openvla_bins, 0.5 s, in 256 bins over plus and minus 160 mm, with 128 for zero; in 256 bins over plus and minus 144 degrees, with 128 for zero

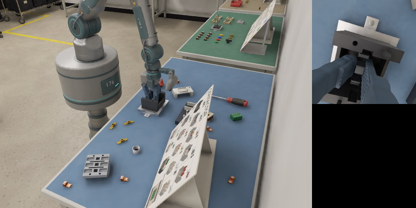R -6 -16 1230, 4 83 56, 90 21 -37, 15. Base. Camera 732, -2 -82 -57

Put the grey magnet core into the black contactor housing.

128 134 133 128 128 128 0 128 128 128
